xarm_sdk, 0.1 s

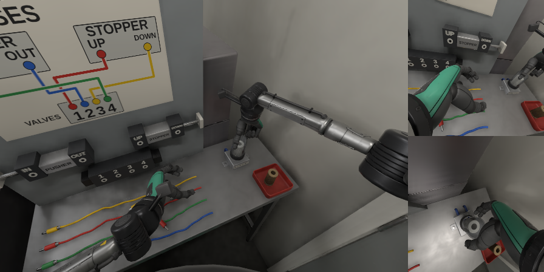R 536 -151 115, -34 23 -91, 76 -50 -41, 71, tips 15 4 124, 23 90 125, 7 89 125, -10 40 64, -22 39 59. L 356 47 151, 40 -65 -65, -85 -52 -1, 62, tips 15 -8 124, 24 -85 125, 6 -85 126, -10 -40 66, -22 -39 60. Base. Head -2 47. Camera 80 -3 640, 68 -2 -73, -3 -100 0
right.set_servo_cartesian([535.6, -151.4, 114.6, -155.7, -0.3, 56.3])
right.set_gripper_position(628)
right.move_thumb(15.2, 3.7, 124.2)
right.move_index(23.3, 89.6, 125.2)
right.move_middle(6.5, 89.5, 124.9)
right.move_ring(-9.7, 39.8, 64.2)
right.move_little(-21.5, 39.1, 59.0)
left.set_servo_cartesian([356.4, 46.9, 150.7, -179.3, -49.7, -58.9])
left.set_gripper_position(551)
left.move_thumb(14.7, -8.1, 124.3)
left.move_index(24.1, -85.4, 125.5)
left.move_middle(6.0, -85.4, 125.6)
left.move_ring(-9.7, -40.2, 65.9)
left.move_little(-21.6, -38.9, 59.6)
base.move(0.0, 0.0, 0.0)
head.move(-1.9, 46.9)

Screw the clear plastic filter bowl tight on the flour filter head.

right.set_servo_cartesian([536.6, -150.7, 115.2, -156.2, -0.5, 84.7])
right.set_gripper_position(627)
right.move_thumb(15.3, 3.4, 124.3)
right.move_index(23.2, 90.4, 125.1)
right.move_middle(6.6, 89.6, 124.9)
right.move_ring(-9.7, 39.8, 66.0)
right.move_little(-21.2, 39.3, 58.4)
left.set_gripper_position(553)
left.move_thumb(14.8, -7.7, 124.3)
left.move_index(24.1, -85.6, 125.5)
left.move_middle(5.9, -85.1, 125.7)
left.move_ring(-9.7, -40.3, 65.9)
left.move_little(-21.5, -38.9, 59.7)
base.move(0.0, 0.1, 0.0)
head.move(-2.0, 46.9)
